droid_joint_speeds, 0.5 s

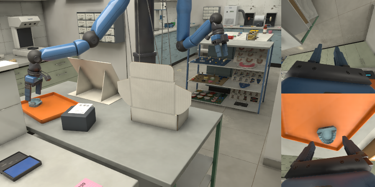R joints 83 37 48 -10 -76 43, 120 -818 63, -14 -19 -97, 83 -56 -1, 91. L joints 13 -8 140 5 -111 -10, 404 271 225, 38 0 -93, 0 100 0, 41. Torso joints 843. Base. Camera 1505 -815 526, -85 40 -35, 44 90 -2

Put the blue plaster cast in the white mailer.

[0.00, 0.09, -0.37, -0.02, 0.28, 0.05, 0.03, 0.00, 0.00, 0.00, 0.00, 0.00, 0.00, 0.56, 0.000, 0.000, 0.000, 0.000]
